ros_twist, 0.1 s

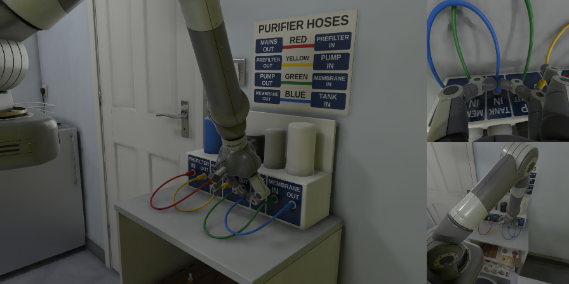R 612 -96 62, 38 15 -91, -11 99 12, 1, tips 0 -15 159, 30 95 176, 0 10 161, -30 95 176. Camera 40 -728 394, 57 79 -21, 81 -59 0

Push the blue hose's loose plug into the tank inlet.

twist: {linear: {x: 0.031, y: 0.006, z: -0.006}, angular: {x: 0.04, y: -0.21, z: 0.05}}
gripper: {position: 0.000}
thumb: {thumb_x: 0.000, thumb_y: 0.000, thumb_z: 0.000}
index: {index_x: 0.000, index_y: 0.000, index_z: 0.000}
middle: {middle_x: 0.000, middle_y: 0.000, middle_z: 0.000}
ring: {ring_x: 0.000, ring_y: 0.000, ring_z: 0.000}
